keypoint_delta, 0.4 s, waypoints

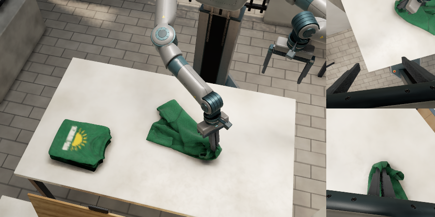R 230 1326 671, 15 96 -25, -86 0 -51, 5. L 469 1037 842, 0 100 0, -93 0 37, 128. Base. Camera 1405, 0 84 55, 100 0 0

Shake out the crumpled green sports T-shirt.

R510509493497499495506499500 L499500501500499499500499499
